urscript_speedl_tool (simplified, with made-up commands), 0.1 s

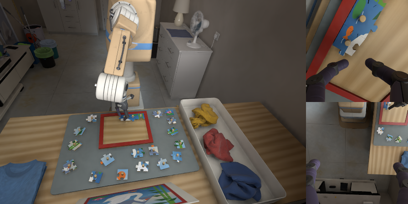R -390 190 858, 0 100 0, 19 0 -98, 126, tips 0 -74 146, 0 74 147. L -117 729 639, 0 100 0, 72 0 -69, 28, tips 0 23 146, 0 -22 147. Base. Camera 805, 7 68 73, 100 -10 0

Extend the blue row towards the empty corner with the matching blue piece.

right: speedl(in_tool([0.000, 0.000, 0.000, 0.00, 0.00, 0.00]), a=5)
right: rq_move(0)
right: set_thumb([0.000, 0.000, 0.000])
right: set_index([0.000, 0.000, 0.000])
left: speedl(in_tool([-0.118, 0.086, -0.003, -0.01, 0.00, 0.71]), a=5)
left: rq_move(198)
left: set_thumb([0.000, 0.000, 0.000])
left: set_index([0.000, 0.000, 0.000])
set_base([0.000, 0.000, 0.00])
